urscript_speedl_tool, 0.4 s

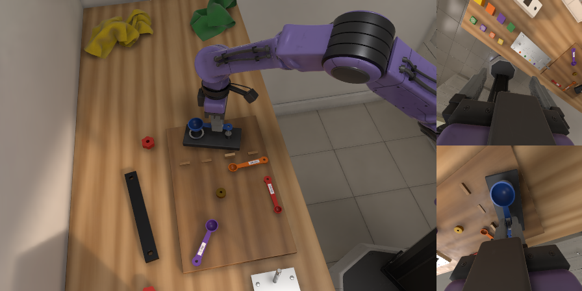R -19 765 599, 0 100 -4, 13 4 99, 14. L 204 502 -16, 0 100 0, -59 0 81, 94. Base. Camera 848, -2 82 57, 100 2 0

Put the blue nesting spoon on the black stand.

speedl(in_tool([-0.001, 0.002, 0.026, 0.00, 0.00, 0.00]), a=5) # right
rq_move(254) # right
speedl(in_tool([0.000, 0.000, 0.000, 0.00, 0.00, 0.00]), a=5) # left
rq_move(0) # left
set_base([0.000, 0.000, 0.000])
